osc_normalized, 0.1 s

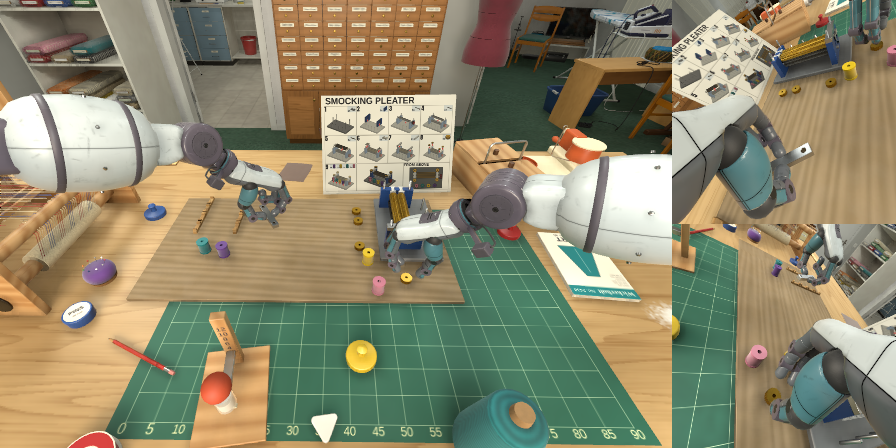R 641 -165 61, 0 0 -100, 50 87 0, 30, tips 22 32 153, 33 83 155, 9 83 155. L 785 170 88, -1 0 -100, -56 83 1, 3, tips 24 -41 133, 27 -72 136, 9 -56 79. Base. Head 0 41. Camera 193 1 585, 75 0 -66, 0 -100 0

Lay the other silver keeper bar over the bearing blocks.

[0.000, 0.000, 0.000, 0.000, 0.000, 0.000, 0.49, 0.000, 0.000, 0.000, 0.000, 0.000, 0.000, 0.000, 0.000, 0.000, 0.048, -0.136, 0.025, 0.004, -0.002, 0.093, 1.00, 0.000, 0.000, 0.000, 0.000, 0.000, 0.000, 0.000, 0.000, 0.000, 0.000, 0.000, 0.000, 0.000, 0.000]
